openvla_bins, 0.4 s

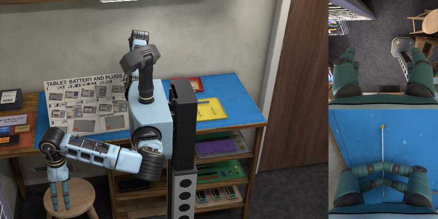R -175 -123 2515, -1 81 59, 18 58 -79, 0, tips 19 -4 108, 19 4 108, -19 4 108, -19 -4 109. L -342 275 1384, 0 81 59, -16 -58 80, 112, tips 19 66 131, 19 -66 131, -19 -66 131, -19 66 131. Base. Camera 2227, 1 -81 -59

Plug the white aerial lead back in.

128 130 130 128 128 128 0 128 129 127 128 126 126 128 127 126 128 129 126 128 128 128 128 128 128 255 128 128 128 128 128 128 128 128 128 128 128 128 128 128 128
